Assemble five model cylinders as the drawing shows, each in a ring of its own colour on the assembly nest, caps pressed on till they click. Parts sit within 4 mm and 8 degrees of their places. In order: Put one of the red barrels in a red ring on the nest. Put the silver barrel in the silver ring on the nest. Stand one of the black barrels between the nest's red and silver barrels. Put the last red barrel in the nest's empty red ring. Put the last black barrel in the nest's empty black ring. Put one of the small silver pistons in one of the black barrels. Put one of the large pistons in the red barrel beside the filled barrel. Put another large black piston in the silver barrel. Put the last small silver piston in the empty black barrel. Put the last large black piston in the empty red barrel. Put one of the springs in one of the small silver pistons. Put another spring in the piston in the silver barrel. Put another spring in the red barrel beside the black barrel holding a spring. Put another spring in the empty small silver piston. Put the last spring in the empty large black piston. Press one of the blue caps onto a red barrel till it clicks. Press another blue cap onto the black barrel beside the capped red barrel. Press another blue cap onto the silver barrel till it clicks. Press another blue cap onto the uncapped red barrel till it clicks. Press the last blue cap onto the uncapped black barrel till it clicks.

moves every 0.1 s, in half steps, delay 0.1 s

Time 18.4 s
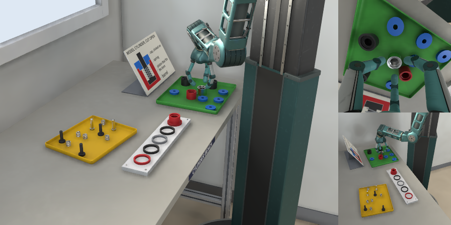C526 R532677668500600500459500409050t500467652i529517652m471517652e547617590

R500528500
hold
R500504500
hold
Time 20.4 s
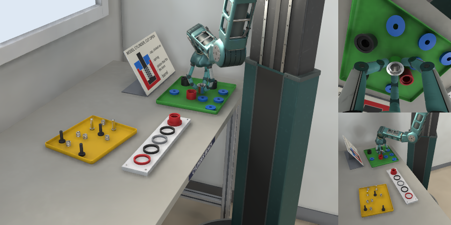C526 R532678668500600500459500409035t500476652i523513652m478513652e547617590

R476456442499490501500
R467466420499488501500
R463478404500486500500
R460484398499484499500
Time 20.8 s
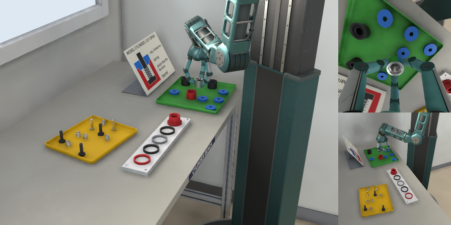C526 R528669658500600500464500407035t500476652i523513652m478513652e549619581

R459488397497482500500
R457490398499482501500
R457494398499484501500
R459494397499484501500
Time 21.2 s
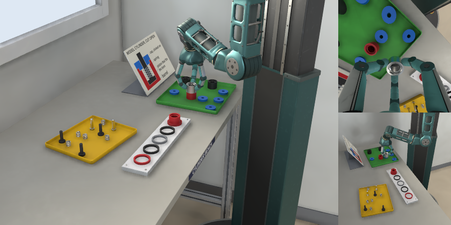C526 R519666636500600501476501403035t500476652i523513652m478513652e556619568

R459494397497484500500
R459496397497484500500
R457500398499484501500
R456502397499482501500
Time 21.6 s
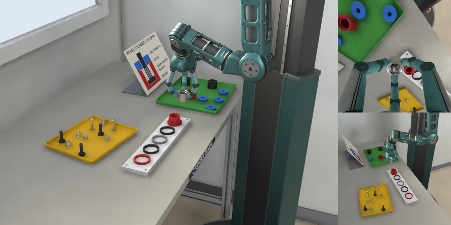C526 R510665615500600501487501401035t500476652i523513652m478513652e565618566

R456504397497482500500
R456508397497484500500
R457514398497484500500
R457520401497484500500
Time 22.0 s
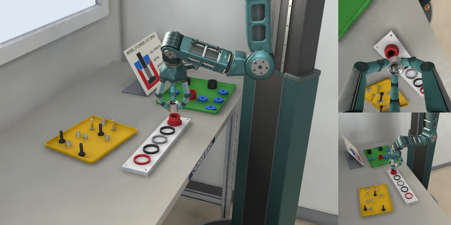C526 R502666594500600501500501400035t500476652i523513652m478513652e566618571

R461526408497486500500
R466528421499488501500
R474526441499490501500
R483522460497494500500
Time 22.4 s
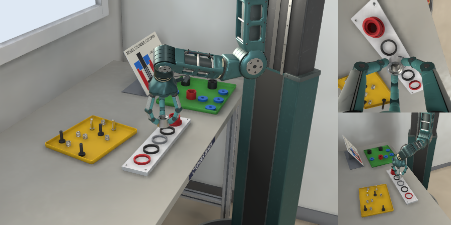C526 R494670575500600501510501401035t500476652i523513652m478513652e559619574

R490514482
hold
R500500500
hold
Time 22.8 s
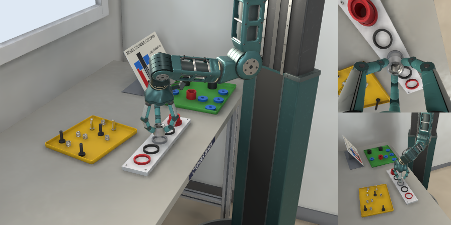C526 R491674570500600500513500401035t500476652i523513652m478513652e556620573

R500502500
R500514500
R501528501
R501532501i483491492m516492493
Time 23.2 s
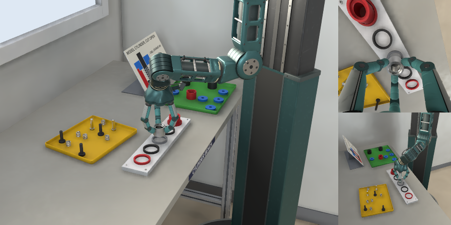C526 R491675570500600500513500401035t500476652i523513652m478513652e556619573

R500526500i483491492m516492493
R500514500i483491492m516492493
Ri483491492m516492493
Ri483491492m516492493
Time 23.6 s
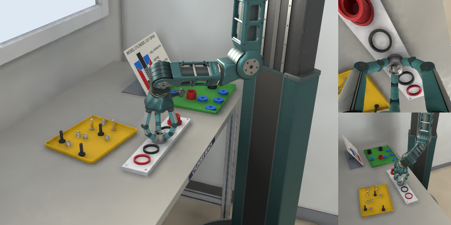C526 R492680570500600500513500401034t500476652i523513652m478513652e556619573

Ri483491492m516492493
Rt500509497i487493495m512494495
Rt500503499i496498499m504498499
R500498500t500499500i501500500m499500500
Rt500499500i501501500
Rt500498500i501501500m499501500
Rt500498500i502501500m498501500
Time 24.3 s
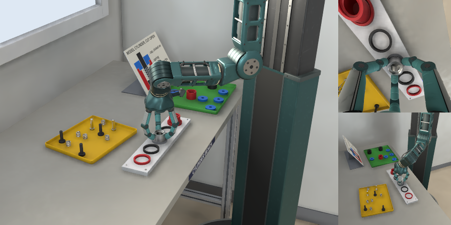C526 R492680570500600500513500401038t500474652i525514652m476514652e556619573

Rt500494500i504502500m496503500
Ri504502500
Rt500495500
R500496500
R500474500
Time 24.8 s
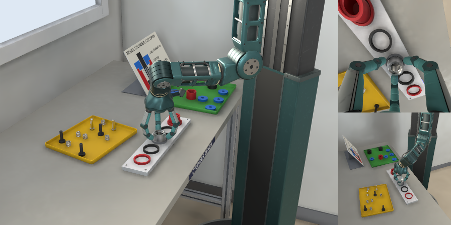C526 R492680570500600500513500401048t500468652i528516652m472516652e556619573

R501454504
R504456524
R511470551
R517480579
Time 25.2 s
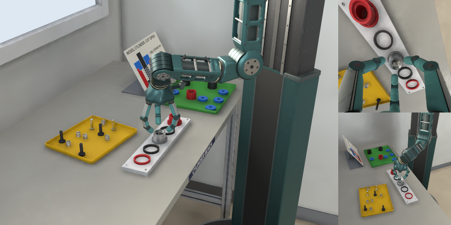C526 R492673572500600500513500401050t500467652i529517652m472516652e557619574

R519484598
R520488607501502501500
R520492610
R522494612503502500500
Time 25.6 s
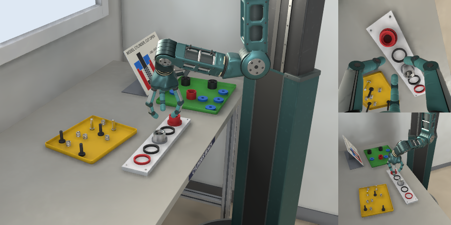C526 R496669591500600499512499401050t500467652i529517652m472516652e563619572

R522496612503502500500
R520498613503502500500
R520500613
R522500614503502500500
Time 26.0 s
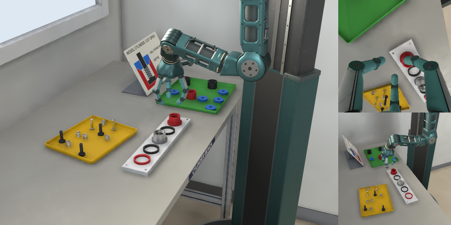C526 R501668614500600499511499401050t500467652i529517652m472516652e561619568

R522500612
R520502613503502500500
R520504613
R520504613501502499500
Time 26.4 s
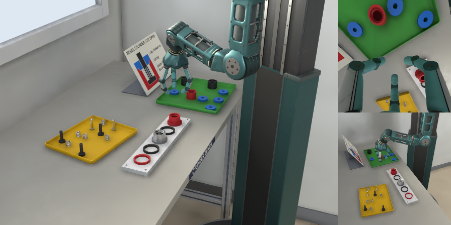C526 R505668637500600499510499400050t500467652i529517652m472516652e553620573

R520504613
R520506613501502501500
R522508612501502501500
R522510612
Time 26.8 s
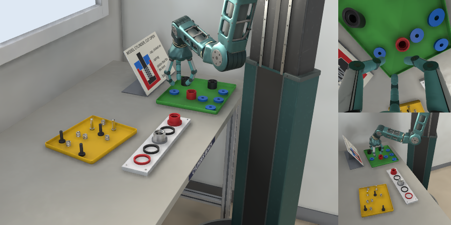C526 R510670661500600499508499400050t500467652i529517652m472516652e545618587

R520510610501502499500
R519512600
R514514588503502500500
R512516565
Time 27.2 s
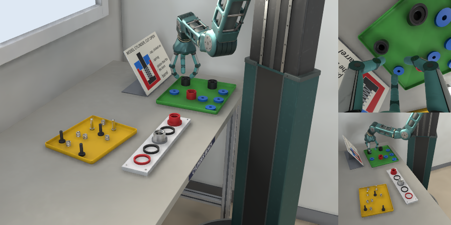C526 R515672683500600499507499400050t500467652i529517652m472516652e540612605

R509516542
R503510520
hold
hold
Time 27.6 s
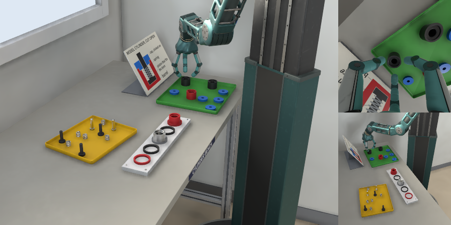C526 R517675693500600500507500400050t500467652i529517652m472516652e539607614

hold
R500518500
R500532500
R500536500
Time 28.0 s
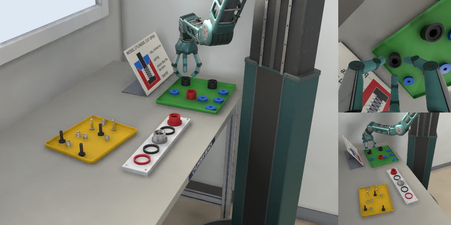C526 R517676693500600500507500400050t500467652i529517652m472516652e539607614

R500526500
R501514499
R500504500
hold
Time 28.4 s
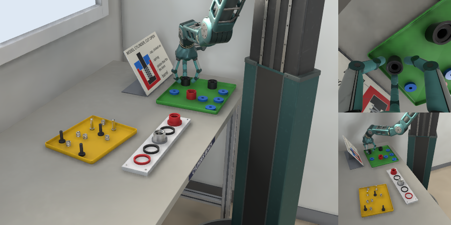C526 R517682693500600500507500400050t500467652i529517652m472516652e538607615

hold
R500502500t500502500i498499500m502499500
Rt500505500i496498500m504498500
hold
Rt500505500i496498500m504498500
